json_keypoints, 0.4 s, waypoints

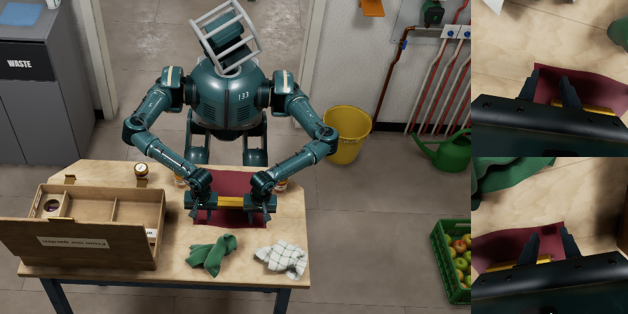R 532 -71 37, 0 0 -100, 0 -100 0, 38. L 534 126 36, 0 0 -100, 0 -100 0, 38. Base. Camera 1601 23 1586, -66 1 -75, -2 100 3
{"right": {"points": [532.3, -70.8, 157.0, 532.0, -41.6, 37.0, 531.9, -99.9, 37.0]}, "left": {"points": [534.6, 125.9, 156.3, 534.0, 96.8, 36.3, 534.1, 154.9, 36.3]}, "base": [0.0, 0.0, 0.000]}

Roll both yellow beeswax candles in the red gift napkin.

{"right": {"points": [533.8, -70.9, 149.5, 533.3, -41.8, 29.5, 533.9, -100.1, 29.5]}, "left": {"points": [536.8, 125.1, 148.8, 536.1, 96.0, 28.8, 536.3, 154.1, 28.8]}, "base": [-0.3, 0.0, 0.000]}
